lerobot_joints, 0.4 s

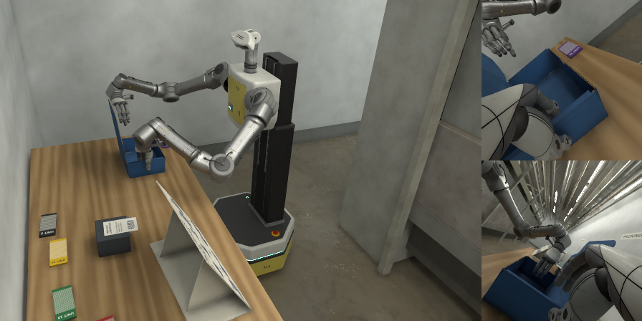R joints 42 47 -15 87 124 -77 -60, 646 -195 129, 1 63 -77, 0 77 63, 33, tips 15 26 134, 25 76 135, 7 76 135, -11 76 131. L joints 48 40 -32 102 87 -88 -38, 618 140 41, 1 5 -100, 8 100 6, 3, tips 18 -44 132, 24 -64 135, 6 -63 133, -11 -62 131. Torso joints 603. Base. Camera 916 1728 1009, -38 -78 -50, -91 41 5
{"right_j1.pos": 41.5, "right_j2.pos": 47.0, "right_j3.pos": -14.7, "right_j4.pos": 86.6, "right_j5.pos": 123.9, "right_j6.pos": -76.7, "right_j7.pos": -59.8, "right_grip.pos": 32, "right_thumb_x.pos": 14.6, "right_thumb_y.pos": 26.2, "right_thumb_z.pos": 133.8, "right_index_x.pos": 24.7, "right_index_y.pos": 75.8, "right_index_z.pos": 135.1, "right_middle_x.pos": 6.7, "right_middle_y.pos": 75.8, "right_middle_z.pos": 134.9, "right_ring_x.pos": -11.1, "right_ring_y.pos": 76.0, "right_ring_z.pos": 131.0, "left_j1.pos": 48.5, "left_j2.pos": 40.2, "left_j3.pos": -32.2, "left_j4.pos": 101.5, "left_j5.pos": 86.5, "left_j6.pos": -88.2, "left_j7.pos": -38.4, "left_grip.pos": 3, "left_thumb_x.pos": 17.6, "left_thumb_y.pos": -43.7, "left_thumb_z.pos": 132.3, "left_index_x.pos": 24.3, "left_index_y.pos": -63.7, "left_index_z.pos": 134.5, "left_middle_x.pos": 6.2, "left_middle_y.pos": -63.1, "left_middle_z.pos": 133.3, "left_ring_x.pos": -10.9, "left_ring_y.pos": -61.9, "left_ring_z.pos": 130.5, "t1.pos": 603.2, "forward.pos": 0.0, "left.pos": 0.0, "turn_left.pos": 0.0}

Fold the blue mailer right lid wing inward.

{"right_j1.pos": 51.4, "right_j2.pos": 37.5, "right_j3.pos": -10.4, "right_j4.pos": 55.5, "right_j5.pos": 126.7, "right_j6.pos": -88.7, "right_j7.pos": -73.9, "right_grip.pos": 32, "right_thumb_x.pos": 14.6, "right_thumb_y.pos": 26.2, "right_thumb_z.pos": 133.8, "right_index_x.pos": 24.7, "right_index_y.pos": 75.8, "right_index_z.pos": 135.1, "right_middle_x.pos": 6.7, "right_middle_y.pos": 75.9, "right_middle_z.pos": 134.9, "right_ring_x.pos": -11.0, "right_ring_y.pos": 75.6, "right_ring_z.pos": 130.9, "left_j1.pos": 48.0, "left_j2.pos": 40.0, "left_j3.pos": -32.7, "left_j4.pos": 101.2, "left_j5.pos": 86.1, "left_j6.pos": -88.0, "left_j7.pos": -38.7, "left_grip.pos": 0, "left_thumb_x.pos": 20.6, "left_thumb_y.pos": -71.7, "left_thumb_z.pos": 118.3, "left_index_x.pos": 22.2, "left_index_y.pos": -46.9, "left_index_z.pos": 127.7, "left_middle_x.pos": 6.0, "left_middle_y.pos": -57.1, "left_middle_z.pos": 131.2, "left_ring_x.pos": -10.9, "left_ring_y.pos": -59.8, "left_ring_z.pos": 130.4, "t1.pos": 602.5, "forward.pos": 0.1, "left.pos": -0.2, "turn_left.pos": 0.0}
